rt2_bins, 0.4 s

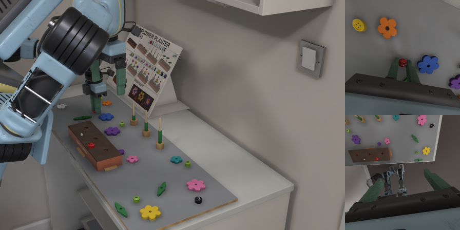R 375 -215 336, 0 0 -100, 0 -100 0, 110. L 600 244 21, 0 0 -100, -9 -100 0, 21. Base. Camera -214 -1161 784, 59 68 -44, 76 -65 1

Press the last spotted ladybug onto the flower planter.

0 128 128 128 128 128 128 0 128 127 153 128 128 128 255 128 128 128
